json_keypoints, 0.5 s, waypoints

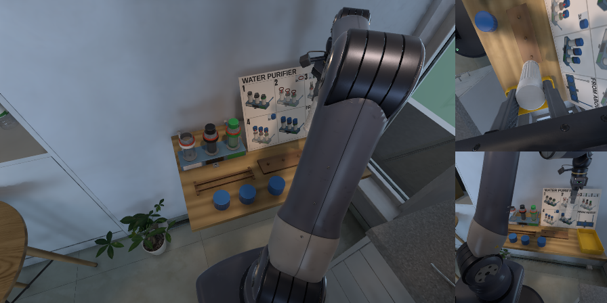R 473 -317 286, 0 0 -100, 100 0 0, 37. Base. Head -17 50. Camera 15 129 719, 62 -19 -76, -30 -95 0
{"arm": {"points": [472.8, -317.6, 406.2, 444.4, -317.0, 286.2, 501.2, -317.2, 286.2]}, "base": [0.0, 0.0, 0.000], "head": [-0.301, 0.868]}

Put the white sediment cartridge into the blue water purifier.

{"arm": {"points": [493.3, -239.9, 453.2, 467.8, -239.2, 333.2, 518.6, -239.4, 333.2]}, "base": [0.1, 0.0, 0.000]}
